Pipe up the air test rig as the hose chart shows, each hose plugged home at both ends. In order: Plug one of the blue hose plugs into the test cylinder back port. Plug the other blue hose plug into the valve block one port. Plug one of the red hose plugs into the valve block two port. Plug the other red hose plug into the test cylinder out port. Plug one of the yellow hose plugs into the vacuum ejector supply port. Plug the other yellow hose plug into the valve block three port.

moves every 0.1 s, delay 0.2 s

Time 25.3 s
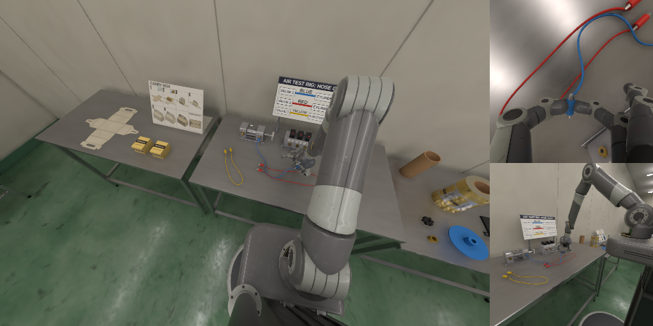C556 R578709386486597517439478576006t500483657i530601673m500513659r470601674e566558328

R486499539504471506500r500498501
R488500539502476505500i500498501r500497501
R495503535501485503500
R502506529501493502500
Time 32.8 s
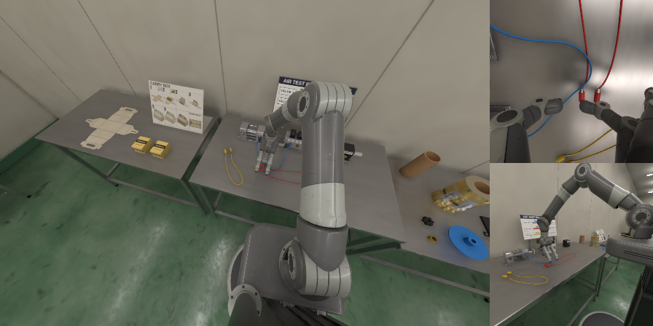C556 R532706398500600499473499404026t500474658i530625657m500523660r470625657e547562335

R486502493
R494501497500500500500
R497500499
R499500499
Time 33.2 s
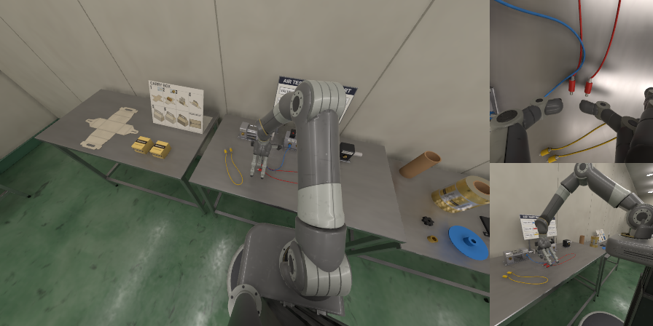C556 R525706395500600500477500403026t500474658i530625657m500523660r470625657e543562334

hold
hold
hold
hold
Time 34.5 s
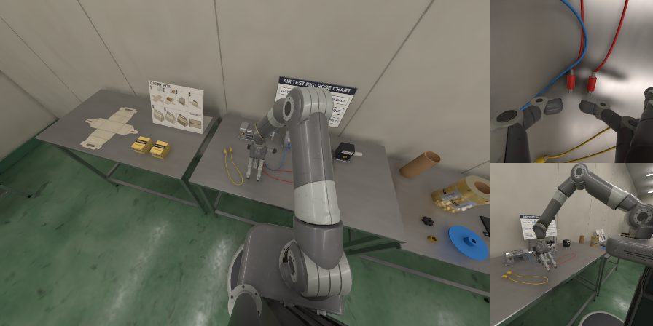C556 R520716395500600499476499403026t500474658i530625657m500523660r470625657e540569339

R512510497
R515505496
R515502496
R514501497
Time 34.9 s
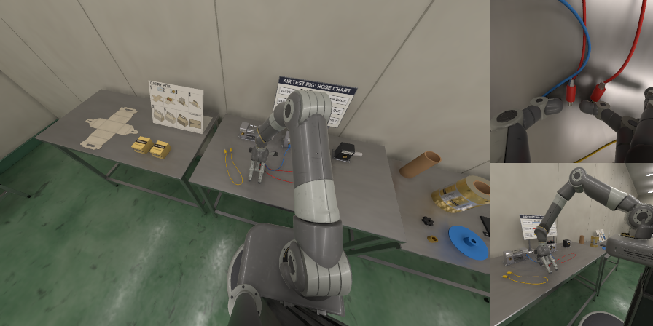C556 R525721394500600499476499403026t500474658i530625657m500523660r470625657e543571340

R511501497
R508501498
R505501498
R503501499
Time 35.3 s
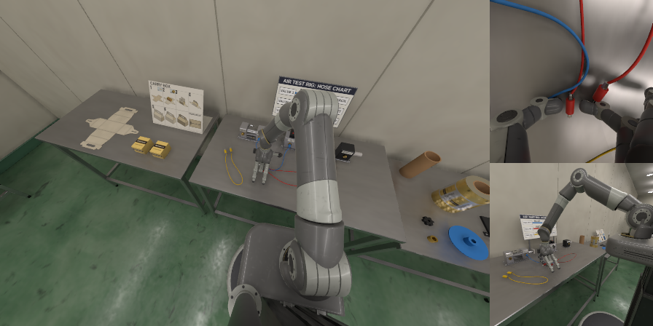C556 R530721393499600500476499403026t500474658i530625657m500523660r470625657e546571340

Rm500501501
hold
hold
hold
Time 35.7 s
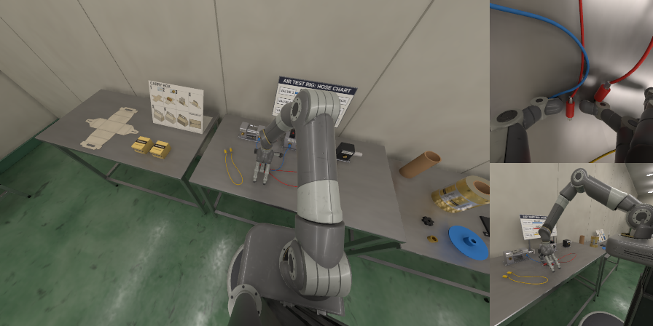C556 R530721393499600500476500403026t500474658i530625657m500523660r470625657e546570340

Rt500500501
hold
hold
hold
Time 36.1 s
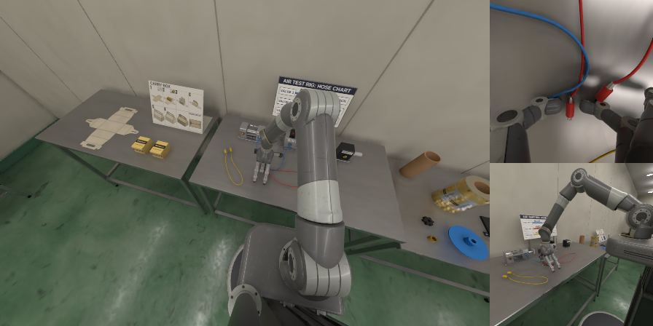C556 R530721393500600500476500403025t500474658i530625657m500523660r470625657e546570340

hold
hold
Rm500501501
hold
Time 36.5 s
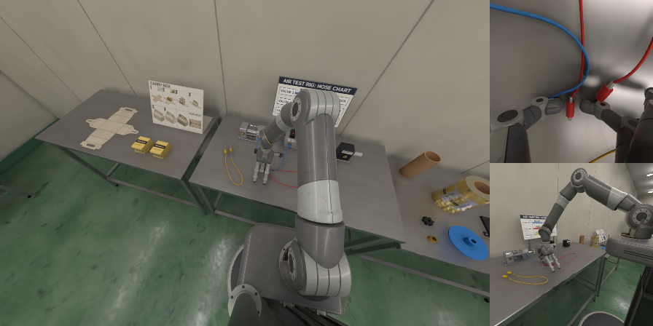C556 R530721393500600500476500403025t500475658i530625657m500523660r470625657e546570340

hold
hold
hold
hold
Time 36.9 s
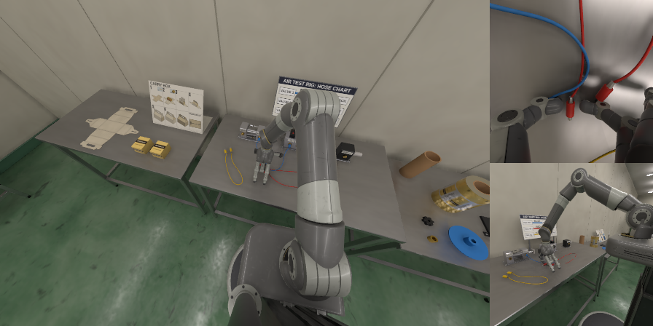C556 R530721393500600500476500403025t500475658i530625657m500523660r470625657e546570340

hold
hold
hold
hold
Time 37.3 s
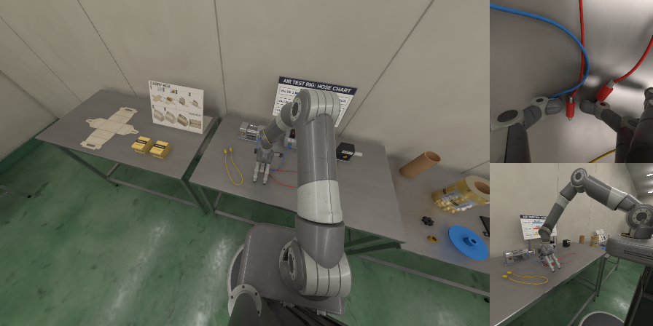C556 R530721393500600500476500403025t500475658i530625657m500523660r470625657e546570340

hold
Rt500499500
hold
hold
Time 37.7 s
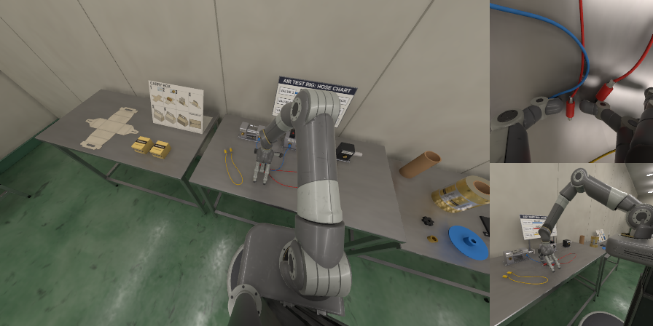C556 R530721393500600500476500403025t500475658i530625657m500523660r470625657e546570340

hold
hold
hold
hold
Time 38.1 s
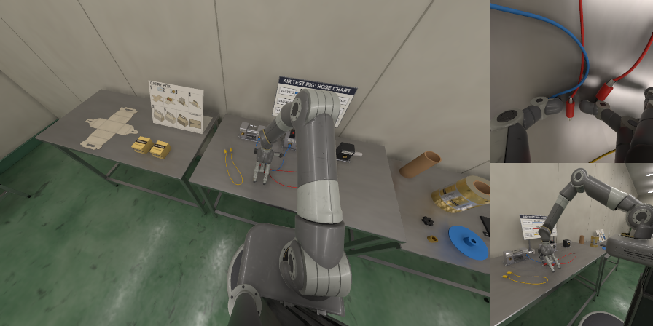C556 R530721393500600500476500403026t500474658i530625657m500523660r470625657e546570340

Rt500505500m500495500
hold
Rm500495500
Rt500504500m500495500
Rm500495500
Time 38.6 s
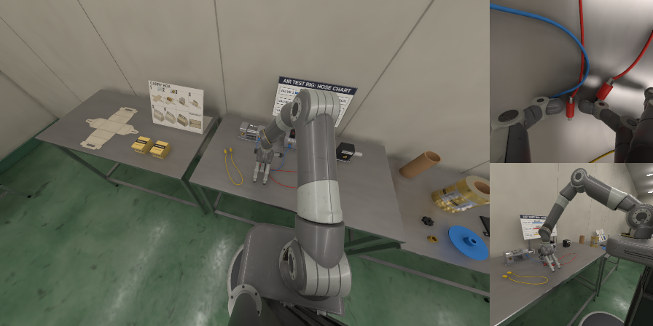C556 R530721393500600500476500403019t500478658i530625657m500520660r470625657e546570340

Rt500503500m500495500
Rt500503500m500495500
Rt500501499m500497498
Rt500509495i500495504m500485491r500497503
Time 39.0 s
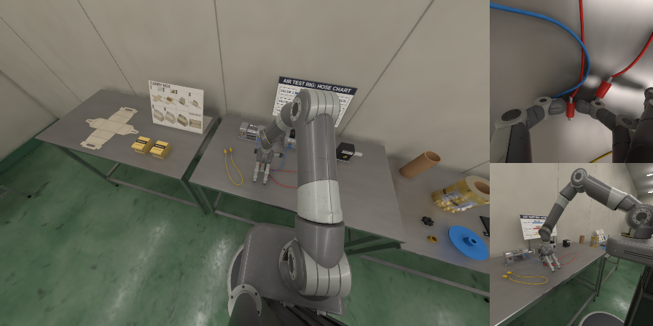C556 R530721393500600500476500403011t500480658i530625657m500515660r470625657e546570340

Rt500516490i500493506m500474483r500493506
R499499499t500519488i500492506m500471479r500491507
R499496498t500519489i500492506r500492506
R498491497i500492506m500472480r500492506
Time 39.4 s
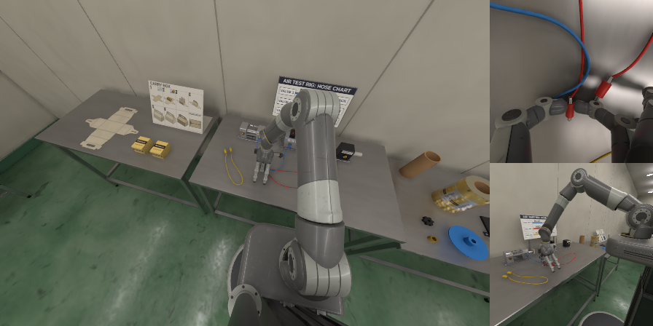C556 R530721393500600500476500403007t500482657i530620660m500512658r470621660e546570339

R497484495500502500500i500492505r500492506
R497480488498505500500t500519489i500492505m500471480r500492505
R498481476496509501500i500492505r500492505e499481487
R506485469493514503500i500493504r500492505e507483488
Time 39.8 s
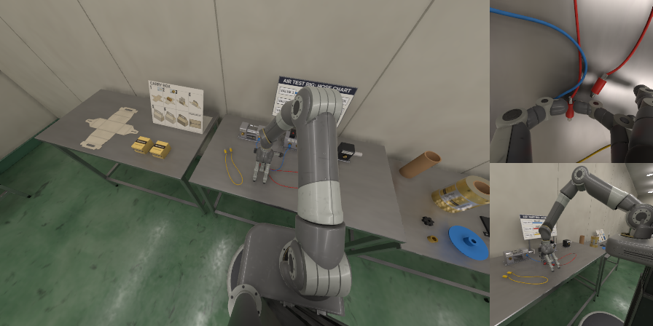C556 R529716391499600499473499404006t500482657i530611667m500512659r470611668e546565336

R520488470490521504500i500493504r500492505e522489491
R533492476489526506500i500493504e536496494
R541495484488528509500e545503497
R543496493488529511500i500494503
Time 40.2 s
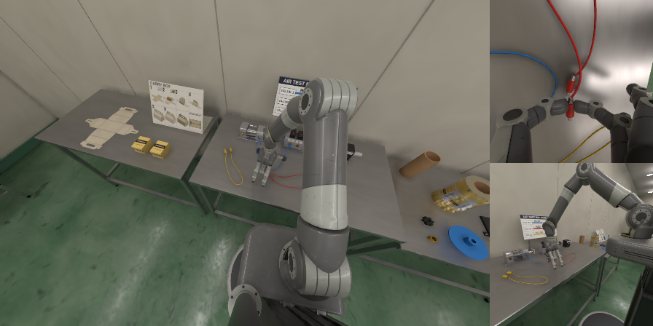C556 R535709378494599489450487414006t500483657i530602672m500512659r470602674e554559332

R542497502489530512500
R541498508490531513500
R540498511492532514500
R538498515494531514500
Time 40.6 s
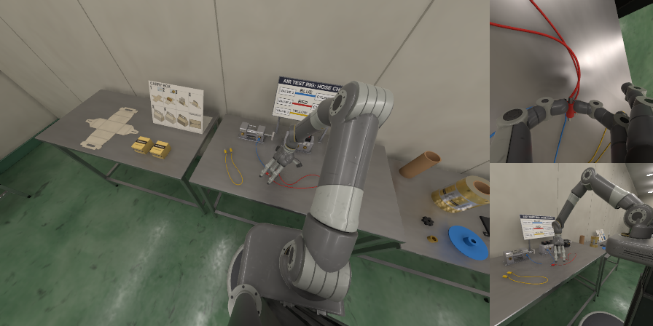C556 R552708376470594481422465449006t500483657i530596675m500512659r470599675e576565330

R536497521496530514500
R535498527498529514500
R534499533501527514500
R530500537502524512500e528528494
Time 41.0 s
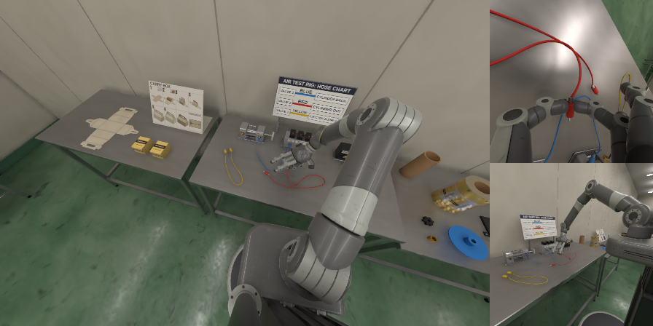C556 R568706384445583494417445492006t500483657i530595676m500513659r470599675e595575326

R524504539502520510500e518530501
R517508539502515507500
R513510534502509504500
R509508526
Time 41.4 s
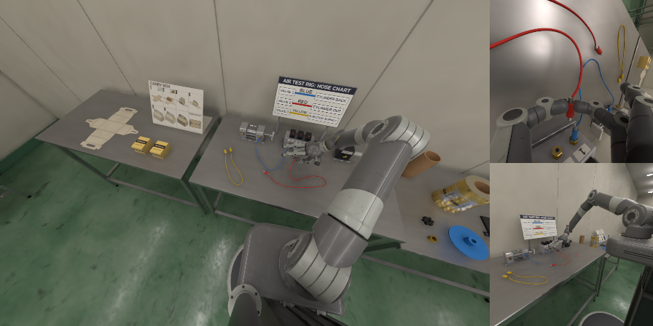C556 R580707401433572515430431517006t500483657i530595676m500513659r470599675e604588326

R505506517
R501504510501501499500
hold
hold
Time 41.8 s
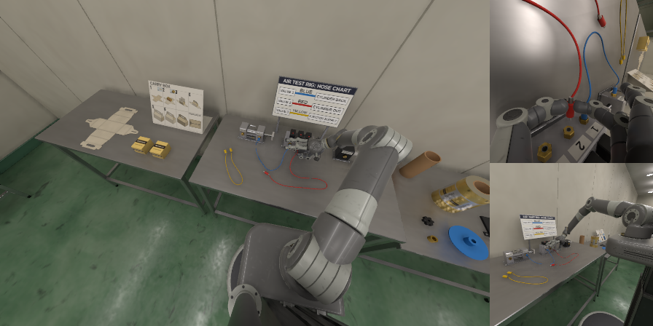C556 R583710411432571519432429520006t500483657i530595676m500513659r470599675e604596329

hold
Ri500512494r500512492
Ri500518489r500518489
Ri500518489r500518488
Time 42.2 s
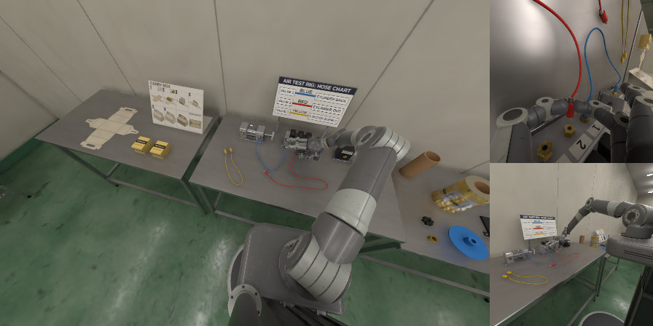C556 R583710412432571520432429520006t500483657i530596675m500513659r470600675e604596329

Ri500517488r500517487
Rr500512490
Ri500509493
Ri500506495
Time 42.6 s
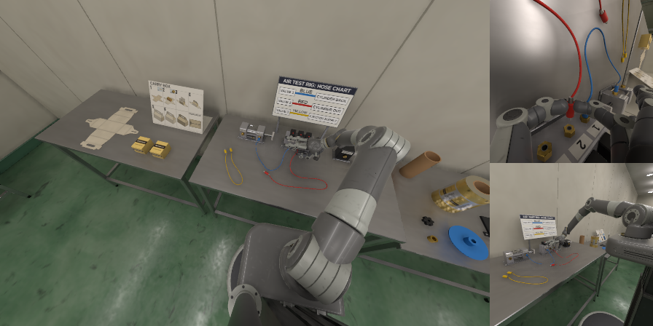C556 R583710412432571520432429520006t500483657i530617662m500513659r470621660e604595329

Ri500505496
hold
hold
R502500503
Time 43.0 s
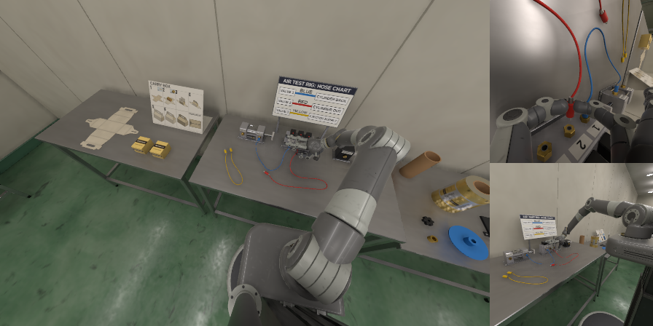C556 R583710412432571520432429520006t500483657i530625656m500513659r470626656e604595329

R503499505499499500500
R503499507
R502499508
R502500507
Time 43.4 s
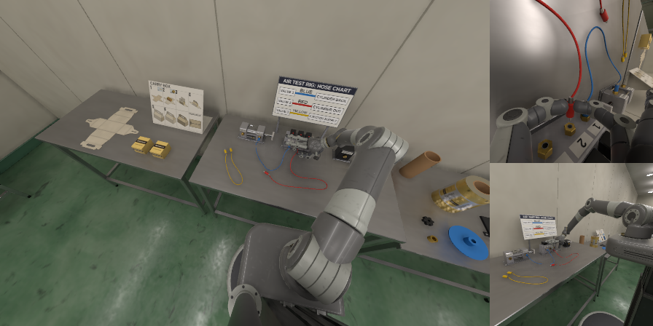C556 R584710413432571519432429520006t500483657i530626655m500513659r470626655e603598330

R502500506
R501500506
R501500506
R502499506
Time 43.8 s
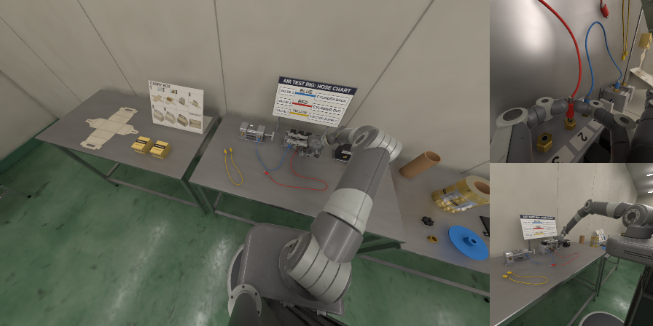C556 R585710416432571519432430520006t500483657i530626655m500512659r470626655e602600331

R502499507
R502499508
R503498509
R503498510
